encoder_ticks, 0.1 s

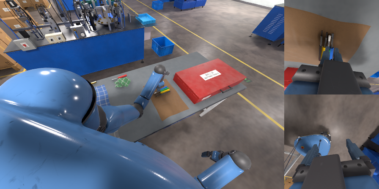R joints 28 -9 117 0 -109 -28, 342 -353 747, 0 0 -100, 0 -100 0, 94. L joints -1 29 90 1 -112 149, 610 199 866, 12 -3 -99, 55 84 4, 18. Torso joints 605. Base. Head 32 55. Camera 91 38 1520, 49 30 -82, 53 -85 0
2362,1951,3380,2048,812,1734,94,2034,2375,3070,2064,776,3738,18,605,0,0,2048,2413,2674

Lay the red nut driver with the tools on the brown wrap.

2362,1951,3381,2048,812,1734,94,2066,2358,3113,2064,773,3705,16,605,0,0,2048,2413,2674
